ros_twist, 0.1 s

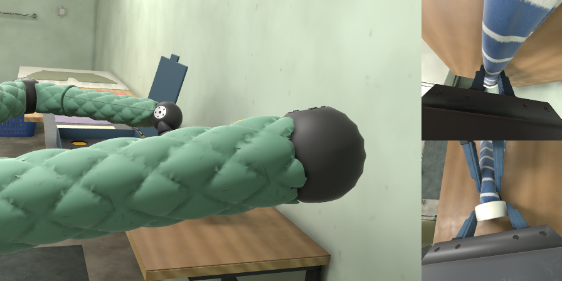R 677 184 38, -11 57 -82, 98 19 0, 63. L 672 243 46, 0 -65 -76, 100 0 0, 27. Camera 215 -846 476, 43 87 -24, 90 -41 11

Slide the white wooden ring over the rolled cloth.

right_twist: {linear: {x: -0.007, y: 0.012, z: 0.001}, angular: {x: 0.00, y: 0.01, z: -0.25}}
right_gripper: {position: 0.058}
left_twist: {linear: {x: 0.000, y: 0.000, z: 0.000}, angular: {x: 0.00, y: 0.00, z: 0.00}}
left_gripper: {position: 0.025}
